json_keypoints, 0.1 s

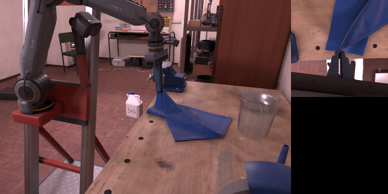R -69 551 967, 0 10 -100, 98 -18 -1, 5. Camera 762 771 1301, -87 -30 -40, -32 95 -1
{"arm": {"points": [-69.5, 539.9, 1086.2, -81.5, 553.6, 967.0, -56.7, 549.1, 966.6]}}

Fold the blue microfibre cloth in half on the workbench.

{"arm": {"points": [-88.2, 539.6, 1053.5, -100.1, 555.0, 934.3, -73.6, 549.5, 934.0]}}
